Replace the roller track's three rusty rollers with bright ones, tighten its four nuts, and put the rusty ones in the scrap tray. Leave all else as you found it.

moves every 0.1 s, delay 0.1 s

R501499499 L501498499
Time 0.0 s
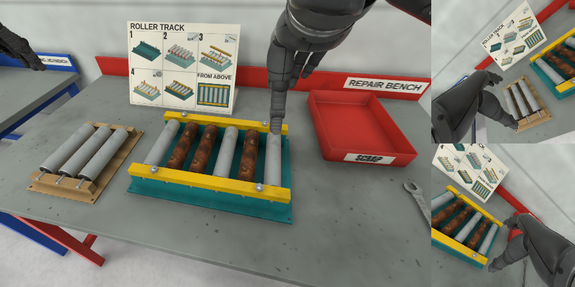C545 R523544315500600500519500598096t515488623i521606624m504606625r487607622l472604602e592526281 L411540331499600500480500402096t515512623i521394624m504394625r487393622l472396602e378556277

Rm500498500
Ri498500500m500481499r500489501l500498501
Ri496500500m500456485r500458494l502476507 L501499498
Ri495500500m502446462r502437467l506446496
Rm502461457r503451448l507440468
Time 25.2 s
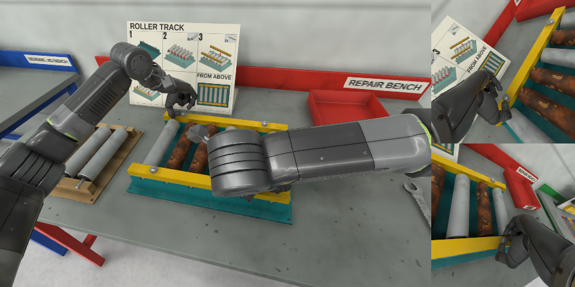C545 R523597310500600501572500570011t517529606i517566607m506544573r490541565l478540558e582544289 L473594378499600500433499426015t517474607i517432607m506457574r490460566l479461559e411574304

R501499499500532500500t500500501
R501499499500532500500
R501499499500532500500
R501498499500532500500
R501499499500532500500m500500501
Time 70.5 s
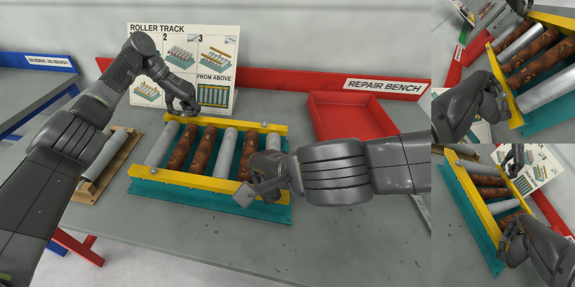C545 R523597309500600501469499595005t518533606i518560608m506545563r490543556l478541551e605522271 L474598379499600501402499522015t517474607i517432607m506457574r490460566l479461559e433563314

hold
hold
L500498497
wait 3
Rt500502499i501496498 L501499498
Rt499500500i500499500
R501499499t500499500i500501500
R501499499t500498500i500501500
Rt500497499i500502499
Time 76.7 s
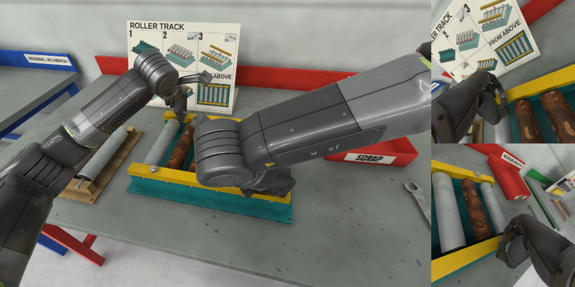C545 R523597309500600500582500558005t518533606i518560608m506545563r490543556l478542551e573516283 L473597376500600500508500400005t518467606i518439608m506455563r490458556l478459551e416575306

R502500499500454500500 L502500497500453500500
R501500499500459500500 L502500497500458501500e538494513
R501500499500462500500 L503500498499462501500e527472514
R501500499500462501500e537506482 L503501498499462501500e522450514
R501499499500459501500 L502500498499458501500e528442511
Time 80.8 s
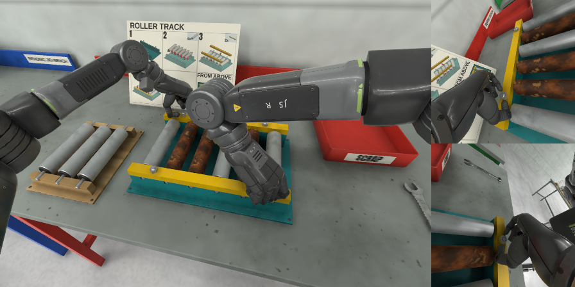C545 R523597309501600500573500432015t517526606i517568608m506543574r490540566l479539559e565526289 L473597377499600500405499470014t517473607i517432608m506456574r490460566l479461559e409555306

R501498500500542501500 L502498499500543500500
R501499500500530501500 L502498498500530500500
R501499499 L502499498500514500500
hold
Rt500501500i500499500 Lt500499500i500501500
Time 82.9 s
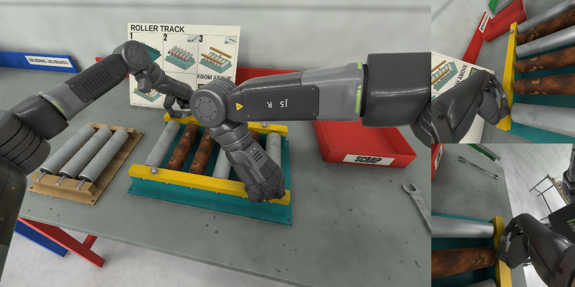C545 R523597310500600500575500434004t518533606i518560608m507544567r490540560l479540554e566528289 L473598378498600500405499469005t518467606i518439608m506456567r490460559l479460554e412558307

R502499497501456500500e499488495 L500500497501455499500m500499497r500499498l500499498e487494494
R502499498501456500500e498477491 L500500497500456500500
R502500498500456500500m500501498r500501499l500501499e502477490 L500500497500456500500
R502500498500455500500 L501500497500454500500r499498499l500499499
R503499498500453500500 L501500497500452500500
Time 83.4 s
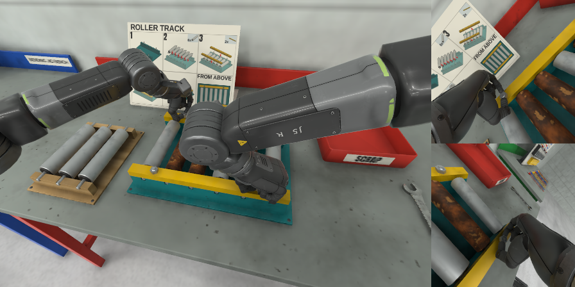C545 R523597309500600500599500517005t518533606i518560608m507544563r490541557l479541552e566519286 L473597377499600500464500407005t518467606i518439608m506455563r490459557l478459551e404553303

R502500498500452500500m500501500r499502499 L502500497500452501500
R502500499500452500500e532500492 L502500497500451501500
R501500499500452501500 L502500497500451501500
R501500499500452501500 L502500497500452501500e541494516
R501500499501452501500 L502500498500452501500
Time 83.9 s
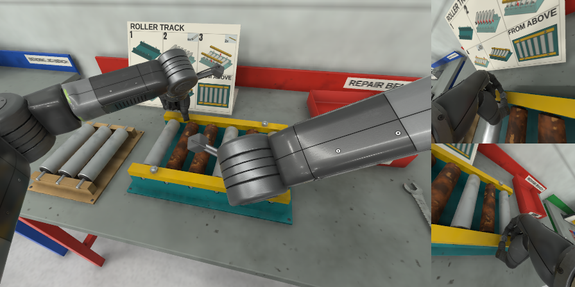C545 R523597309500600500559500581005t518533606i518560608m507545563r490543556l478542551e580516281 L473597375500600500540500408005t518467606i518439608m506455563r490458556l478458551e417551310

R501500499501452501500e545506480 L502500498500451501500
R501500499500451501500 L502500497500451500500e551495510
R500500499500456500500 L502500497500456500500e547487506
R500500498500473501500 L502500498499473501500
R501500498500490501500 L501499498499489501500
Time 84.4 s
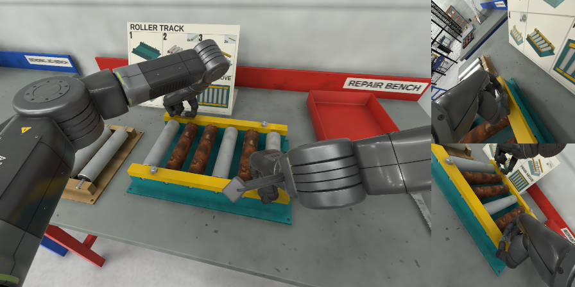C545 R523597309501600501473499596005t518533606i518560608m507545563r490543556l478542551e601519272 L474597375500600500597500475005t518467606i518439608m506455563r490458556l478458551e439548315

L501500498
hold
hold
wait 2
R500499499500500500500
hold
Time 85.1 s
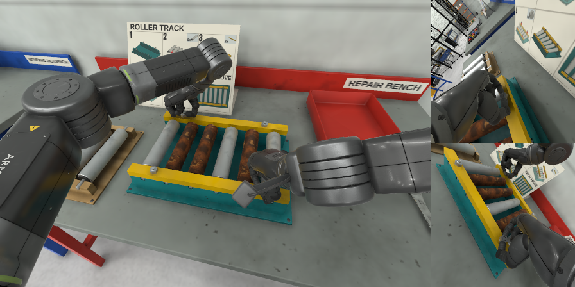C545 R523597309500600501469499595005t518533606i518560608m507545563r490543556l478542551e604520270 L474597375499600500598501479005t518467606i518439608m506455563r490458556l478458551e443547315

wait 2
Rt499503499i501494498 Lt499497499i501507497
Rt499501499i500498499 Lt500499500i501503499
Rt500499500i500501500 Lt500501500i500499500
hold
Rt500498500i500501500 Lt500503501i499498500
Rt500497501i500502500 Lt500503501i499498500
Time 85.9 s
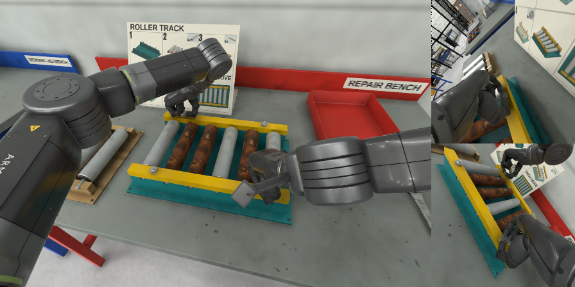C545 R523597309500600501469499595007t518532606i518562608m507545563r490543556l478542551e603520270 L475597375499600499598501479006t518468606i518438608m506455563r490458556l478458551e443547315

Rt500495500i499505499m500500501r500499501l500500501 Lt500506501i500494500m500500501r500500501l500500501
Ri499505499m500499505r500498504 Lt499504500i499494500m500501505r500500503l500502504
Rt499497500m500498507r500499503l501498505 Li500495499m500502507r500501503l500501503
R500499499t499499500i500501500m500498508r500499506l500499503 Li500499500m500501507r500502507l500501504
R500499499500502500500m500500506l501498504 L499498499500502500500i500501500m500500506
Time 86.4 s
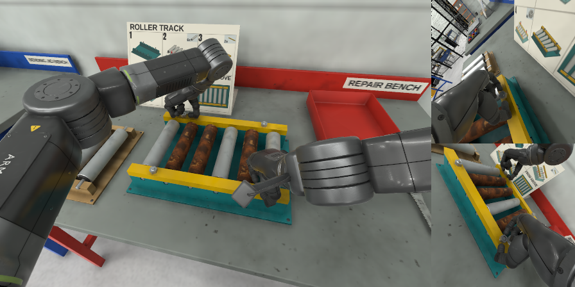C545 R523597309500600501469499595014t518527606i517567607m507544568r490541559l478541553e603520270 L475597375499600499598501479015t517474606i517431608m506457568r490458559l478459554e442547315

R501500498499518501500r500500504l501498503 L499498500500518500500r500500504l501502504e484490498
R501500497499536501500r500500502l501499503 L499498501500536499500r500500502
R499500497500546500500m500500501r500500502 L497499500500545499500m500500501r500500502l501501503e457489492
R498499498500548499500 L497500499500548500500
R499499498500549499500r500500501l500500501e453494520 L498499499500548500500
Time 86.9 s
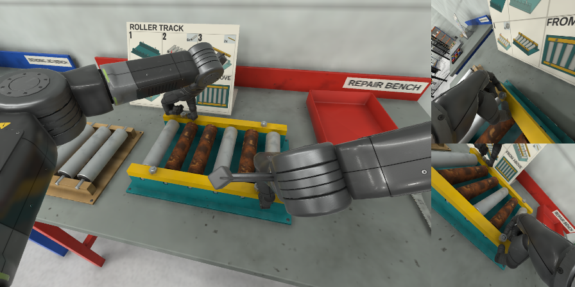C545 R523597309499600500510500599015t517526606i517567607m507544574r490541565l479539558e594518276 L474597375499600499580500440015t517474606i517432608m506457574r490460565l479461559e431543314

R500499498500549499500 L499500499500548500500
R500499499500549499500 L500499500500548499500
R499499498500549500500 L500499501500548500500
R499499498500548500500e470507510 L501498501500548500500
R500499498500548500500 L501498500500548499500
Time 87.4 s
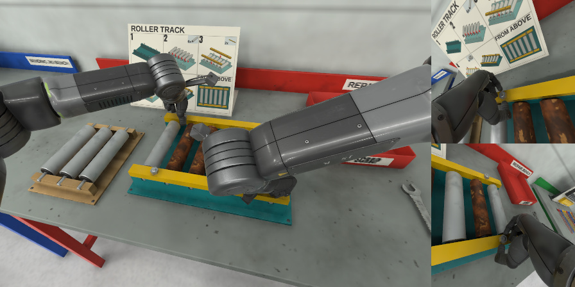C545 R523598309500600500583500555015t517526606i517567607m507544574r490541566l479539559e574519285 L473598376498600500506500400015t517474606i517432608m506457574r490460566l479461559e410545307

R500499498500546499500 L501498500500546499500
R500499499500543500500 L500498501500543499500
R500500500500541500500 L501499501500542499500
R500500500500541500500 L501499500500541500500
R500499500500543500500 L502499499500543500500
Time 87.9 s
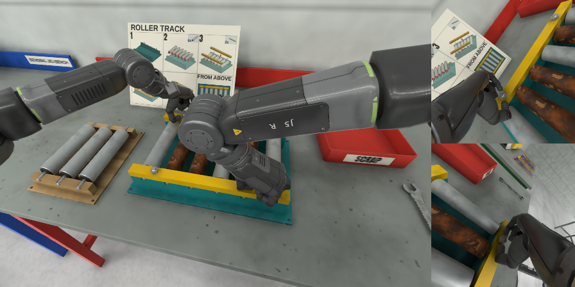C545 R523597309500600501599500484015t517526606i517567607m507544574r490541566l479539559e566524288 L473598377499600500437499422015t517474606i517432608m506457574r490460566l479461559e404550303

R500499499500545501500 L503499499499546500500i500502499
R501499499500545501500 L503499498499547500500i501504498e539506519
R501499499500544500500 L504499496500546500500i501506498
R501498498500539500500 L503498493500541501500i501507497
R500498497500525500500 L503498490499527501500i501508497
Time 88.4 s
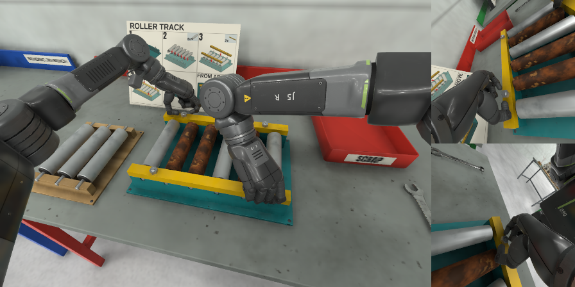C545 R523597308500600500551500414015t517526606i517567607m507544574r490541566l479539559e569528288 L473597379500600501400500497017t517474606i516428609m506457574r490460566l479461559e419554310

L502498488499513501500i502508497
Li501506496
Rt500503500i500498501 Lt500499500i501507497
Rt500505500i500496500 Lt501497500i502508498
Ri500495500 Lt501496500i501507498
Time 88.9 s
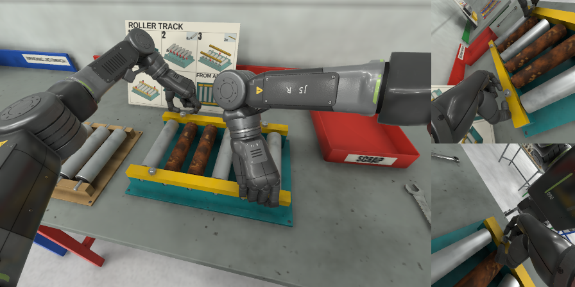C545 R523597307500600499531499405014t517527606i517567607m507544574r490541566l479539559e571529287 L474597379501600502402501519015t517474606i517431609m506457574r490460566l479461559e428553311

Ri501495500 Li502508498
Rt500502500i500495500 Lt500498500i502509497
Rt500499500i500495500
Ri500499499 Lt500498500i502510497
Rt501502498i501498498m500500498r500500499l500501499 Li502511496
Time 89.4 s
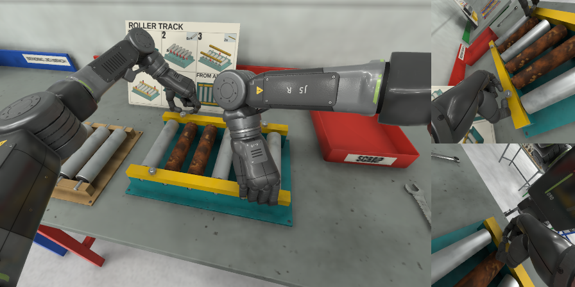C545 R523597307500600499531499405007t517530606i518560608m507544574r490541566l479539559e571529287 L474596379501600502402501519010t517469606i517433612m506457574r490460566l479461559e428553311

Rt501505498i501496497m500500497r500500497l501500497 Lt500498500i502511496
Ri501495498m500500497l501500497 Lt500498500i502512496
Rt500505499i501494498m500500497r500500497l501500497
Ri501493498m500500497r500500497l500500497 Lt500498500i502512496
Rt500505498m500500497 Li502513495
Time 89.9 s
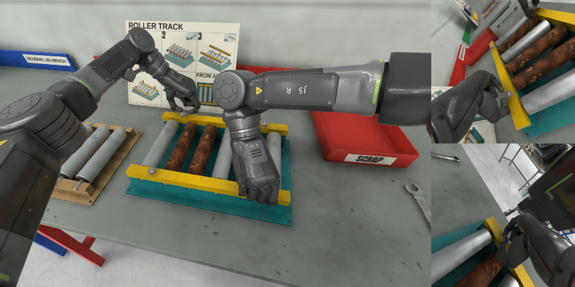C545 R523597308500600499531499405005t518532606i518560607m507544570r490541562l479539556e571529287 L475596379501600502402501519006t517466607i517435613m506457574r490460566l479461559e428553312

Rm500500497r500501497l500501498
Rm500500497l500501498 Lt500499500i503514495
Lt500499500
Rm500500497r500501497l500501498 Lt500499500
Lt500502499i502511493
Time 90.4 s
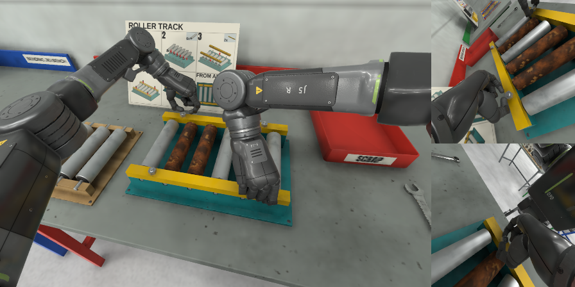C545 R522597308500600499531499405004t518533606i518560608m507544565r490542558l479540552e571529287 L475596379502600502402501519003t517465607i517436614m506457574r490460566l479461559e428553312

Lt500499498i503514491m500500499r500500498l500500499
Rm500501499r500501499l500501500 Lt501496497i504516490m500500497r500500497l501500497
Li504517490m500500497r500500497
L494502487m500500497r500500497l501499497
Lm500500497r500500497l501500497
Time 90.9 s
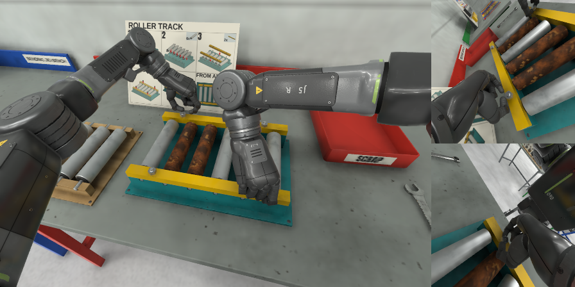C545 R522597308500600499531499405005t518533606i518560608m507545563r490543556l478542551e570529287 L475596379502600502402501519002t517464605i517437613m506457571r490460563l479461557e428553312

Lm500500497r500500497l500500498
Lm500500497r500500497l500500498
Lm500500497r500499497l500500498
Lm500500497l500499498
Lm500500497r500499498
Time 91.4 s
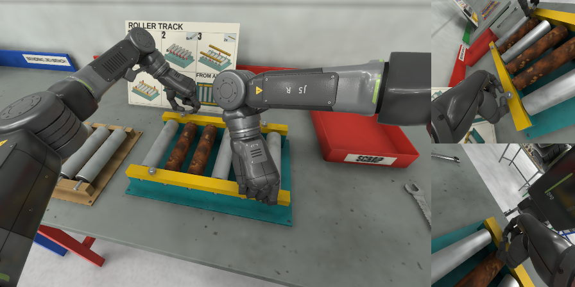C545 R522597307500600499531499405005t518533606i518560608m507545563r490543556l478542551e570529287 L475596379502600502402501519002t517463605i517437613m507457567r490460559l479461553e428553312

Lm500499498r500499498l500499499
Ll500499499
Lm500499499r500499499l500499499
Lm500499499r500499499l500499499
hold
hold
Lr499499500
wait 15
R500498498501498500500 L493502487498500503500
R500498497501484500500 L493502487498486503500
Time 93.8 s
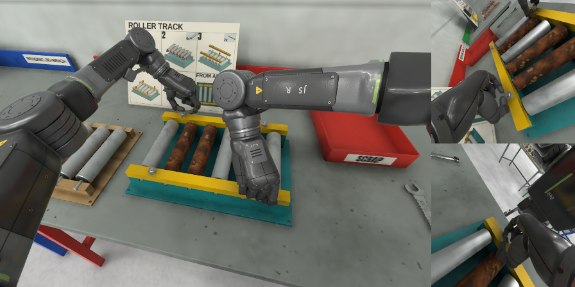C545 R522597307500600499531499405005t518533606i518560608m507545563r490543556l478542551e570529287 L475596379502600502402501519003t517463605i517437613m506455563r490457556l478458551e428553312

R500498497501468500500 L492502487498470502500e455504486
R500498497500457500500 L492502487499459501500i503516491
R500498497500454500500 L493502488499455501500
R501498497500454500500 L496501489499455500500
R501499497500457500500e495490497 L499501489499457500500e479486487
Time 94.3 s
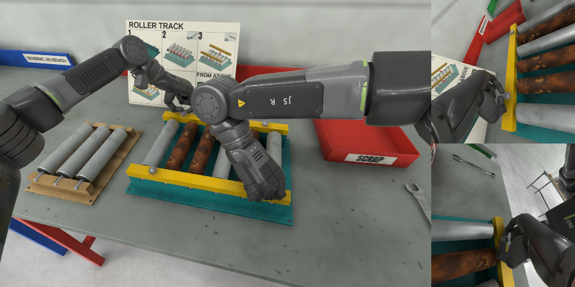C545 R523597308500600500577500436005t517533606i518560608m507545563r490543556l478542551e566527287 L473596378499600502406500465000t513460603i517439612m506455563r490457556l478458551e410552305

R501499497500457500500e496482494 L501501489499458500500e490489494
R502498497501458500500e498479492 L501501490500459500500t506502502e495487496
R502499497501458500500 L503501491500458500500t506501501i502510494e502495501
R502499497500455500500 L505501491500455501500i502510495
R502499497500453500500 L507501492501453501500
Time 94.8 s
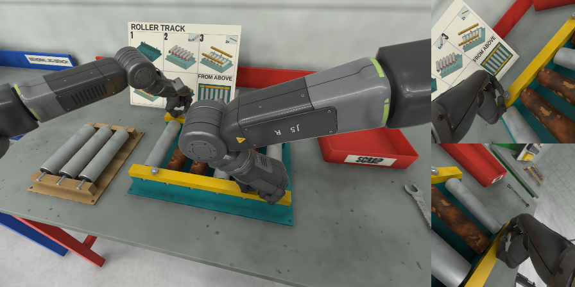C545 R524597309500600500600500508005t518533606i518560608m507545563r490543556l478542551e567520285 L472597377499600500457499410000t514460603i518444609m506455563r490457556l478458551e404547302

R502499498500452501500 L508500493501452500500t504499501
R502499498500452501500 L508500494501452500500
R502500499500452500500 L509500496501452501500e541495518
R502500499500452500500 L509500497501452501500e546492517
R502500499500452501500 L509500499501452501500
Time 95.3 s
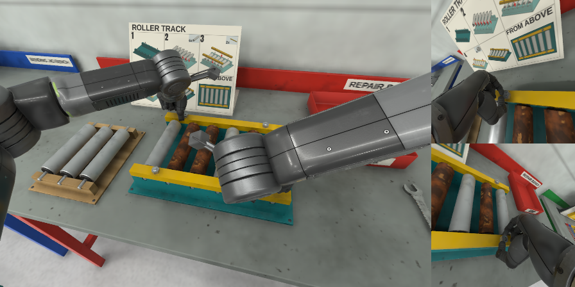C545 R524597309501600500558499581005t518533606i518560608m507545563r490543556l478542551e582517282 L472597376500600498541499409000t513461603i519446609m507455563r490457556l478458551e417545309

R502500499500451501500 L509500500501451501500e552500513
R502500499500452501500t499503499i501492496 L509501501501452501500
R502500500500456501500 L508501502501456501500e551499507
R502500499500473501500 L507501503501473501500
R502500499
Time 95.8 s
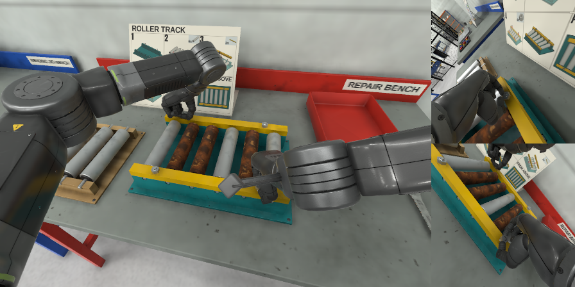C545 R524597310501600501485499599005t518533606i518560608m507545563r490543556l478542551e603521273 L474597375501600498593499463000t512461603i519446609m507455563r490457556l478458551e440545316

hold
L505501505501500501500
L505501505
R503501499499500501500
hold
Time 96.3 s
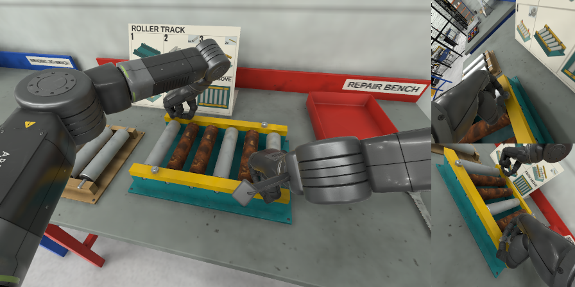C545 R523597310501600501469499595005t517533606i518560608m507545563r490543556l478542551e605522272 L474597375501600499598499479000t512461603i518445609m507455563r490457556l478458551e442544316

hold
L501500501500500500500
hold
R502500499
L503500502
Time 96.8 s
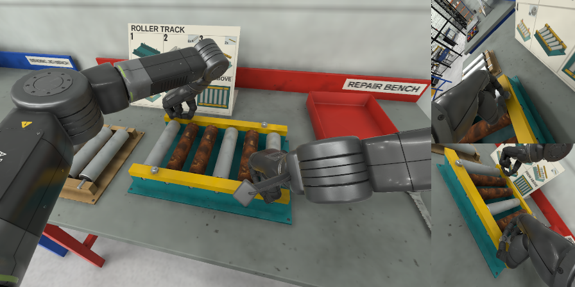C545 R523597310501600501468499595005t517533606i518560608m507545563r490543556l478542551e605522271 L474597374501600498598498479000t513461603i519446609m507455563r490457556l478458551e441544316

L501499499500500500500
hold
hold
Lt503497500i501507496
L501498499500500500500
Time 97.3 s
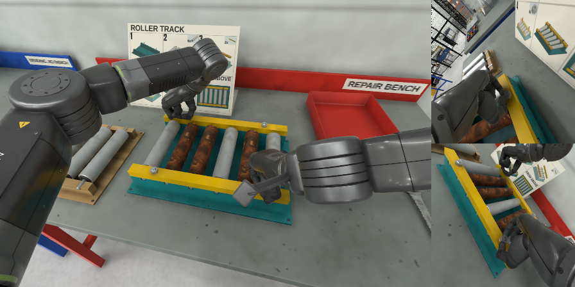C545 R523597310501600501468500595005t517533606i518560608m507545563r490543556l478542551e604521271 L473597373502600497598498479000t515461604i519448608m507455563r490457556l478458551e440544315

hold
Lt503497500i502507496
hold
hold
hold
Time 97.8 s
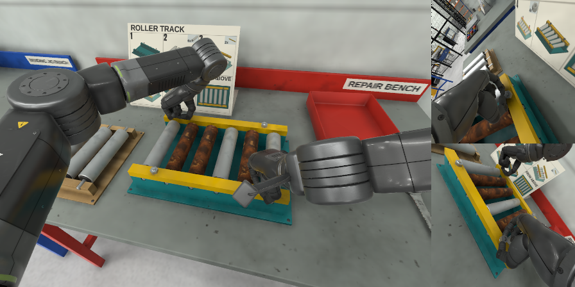C545 R523597310501600501468499595005t517533606i518560608m507545563r490543556l478542551e604521271 L473597373502600496598497479000t516460604i521449608m507455563r490457556l478458551e439544315

Li498506496
hold
Lt501499499i498505496m500500501l500500501
Lt501505501i499497498m500501505r500500503
Lt501511502i497485500m500501509r501504506l501502505
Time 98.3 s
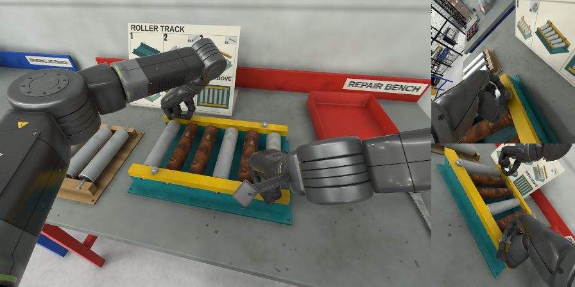C545 R523597310501600501468499595005t517533606i518560608m507545563r490543556l478542551e605521271 L473597373502600496598497479000t517460605i521450608m507455563r490457556l478458551e440544315

Lt501514502i498482500m500501508r501504507l501502508
Lt501512502i498486500m500500506r500501506l501502506
Lt500507500i499494500l500501504
Lt500502500r500500502
Lr500500501
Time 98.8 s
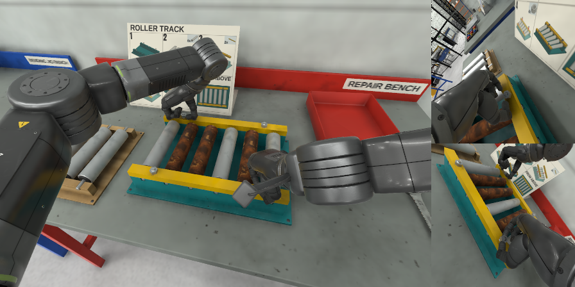C545 R523597309500600501468499595005t517533606i518560608m507545563r490543556l478542551e604521271 L473597373502600496598497479016t518475607i518432607m507456573r490460564l479461558e440544315

Lt500499500r500500501
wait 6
L500499498501500501500
L501499499503500502500
L501499499503500502500
hold
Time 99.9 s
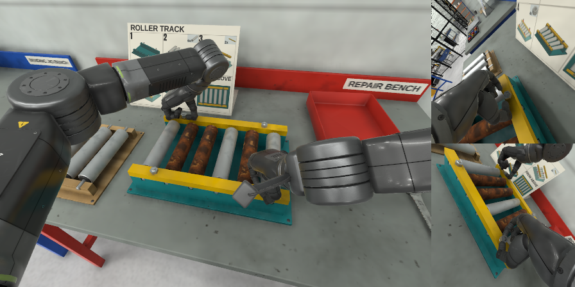C545 R523597309501600501468499595005t517533606i518560608m507545563r490543556l478542551e604521271 L473597373500600499598500479017t517475606i517431607m507456574r490460566l478461560e440544315

hold
L505499506t500501500
L508499512
L508499512
L505498507500500500500
